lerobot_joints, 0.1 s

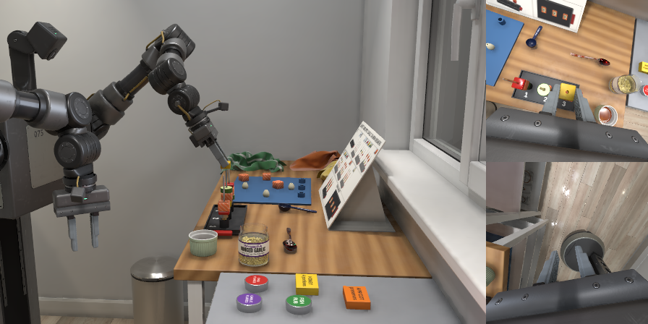R joints 125 41 -115 134 -72 18 45, 400 -268 102, 0 0 -100, -71 -71 0, 32. L joints 135 16 -120 115 -70 2 19, 564 179 202, 51 15 -85, 28 -96 0, 27. Torso joints 656. Base. Camera 1056 -1172 511, -30 93 -21, 95 31 0
{"right_j1.pos": 125.0, "right_j2.pos": 41.2, "right_j3.pos": -114.6, "right_j4.pos": 134.4, "right_j5.pos": -71.7, "right_j6.pos": 18.1, "right_j7.pos": 45.5, "right_grip.pos": 29, "left_j1.pos": 134.7, "left_j2.pos": 16.5, "left_j3.pos": -120.1, "left_j4.pos": 114.7, "left_j5.pos": -69.7, "left_j6.pos": 2.3, "left_j7.pos": 18.6, "left_grip.pos": 25, "t1.pos": 655.5, "forward.pos": 0.0, "left.pos": 0.0, "turn_left.pos": 0.0}

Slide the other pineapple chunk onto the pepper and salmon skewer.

{"right_j1.pos": 125.1, "right_j2.pos": 41.1, "right_j3.pos": -114.5, "right_j4.pos": 134.4, "right_j5.pos": -71.7, "right_j6.pos": 18.3, "right_j7.pos": 45.6, "right_grip.pos": 29, "left_j1.pos": 134.5, "left_j2.pos": 14.8, "left_j3.pos": -119.3, "left_j4.pos": 113.5, "left_j5.pos": -68.8, "left_j6.pos": 2.8, "left_j7.pos": 17.4, "left_grip.pos": 21, "t1.pos": 655.2, "forward.pos": 0.0, "left.pos": 0.0, "turn_left.pos": 0.0}
